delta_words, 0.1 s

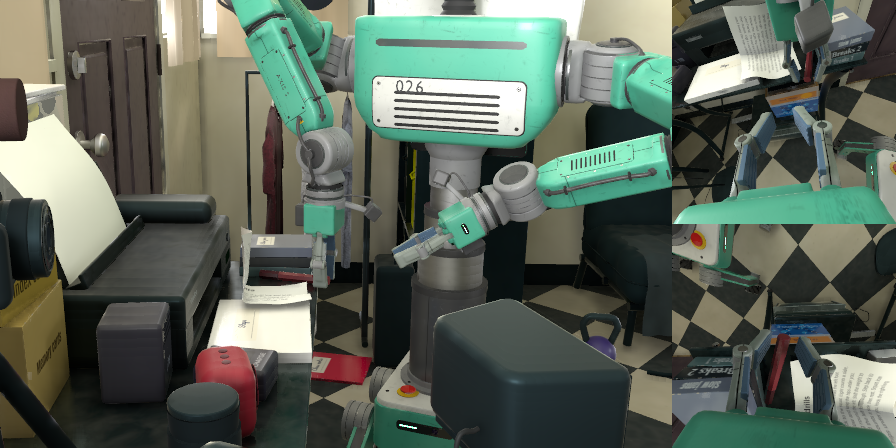R -16 433 1257, 0 100 0, -26 0 -97, 32. L 111 380 1210, -87 49 -4, -2 4 100, 25. Base. Camera 448, 0 26 97, 100 -1 0

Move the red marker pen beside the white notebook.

R left 1 down 2 tipaway 0 close 32 L right 1 down 1 near 1 tipaway 2 ccw 2 tipleft 1 B500500500
